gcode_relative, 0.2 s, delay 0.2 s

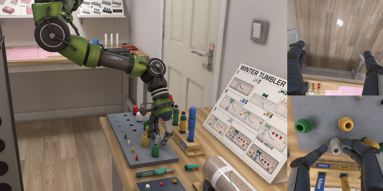R 423 -319 31, -1 5 -100, -17 98 5, 32, tips 0 -25 145, 12 24 146, -12 24 146. L 253 741 238, 0 0 -100, -100 0 0, 126, tips 0 75 145, 12 -74 147, -12 -74 147. Base. Camera 22 -1178 519, 34 88 -33, 93 -36 2

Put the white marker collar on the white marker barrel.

T1 G91 G1 X-0.8 Y-1.4 Z-0.6 A0.0 B0.0 C0.0 S26.8
T1 M100 (thumb) 0.0 5.5 -1.1
T1 M100 (index) 0.0 -3.6 -0.9
T1 M100 (middle) 0.0 -2.4 -0.6
